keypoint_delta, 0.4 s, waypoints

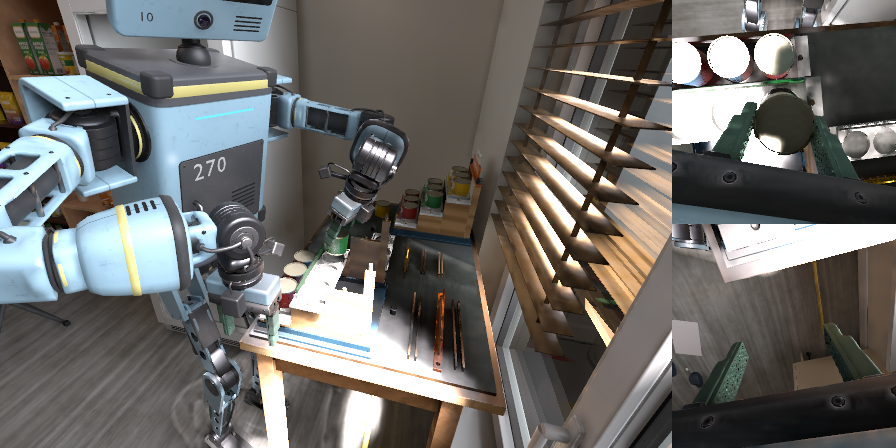R -145 444 428, 0 100 1, 96 0 -28, 77. L 9 377 666, -33 92 19, 56 3 83, 53. Base. Camera 551, 1 46 89, 100 -2 0

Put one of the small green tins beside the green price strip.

R500499500501501500501500500 L497499501494500493500498511 B500500500
